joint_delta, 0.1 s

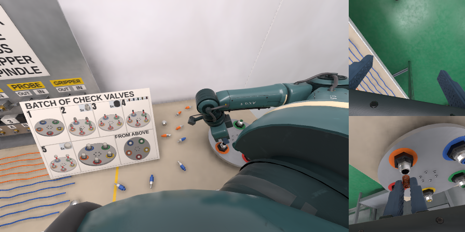R joints 47 79 -66 134 -107 112 2, 237 -383 108, -30 -40 -87, 80 -61 1, 12. L joints 102 108 -78 132 -77 109 -129, 237 424 265, 0 0 -100, -42 91 0, 110. Torso joints 455. Base. Head -34 45. Camera 97 -46 536, 59 -40 -70, -56 -83 0

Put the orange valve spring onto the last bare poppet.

R492495494495490492502497 B500500500
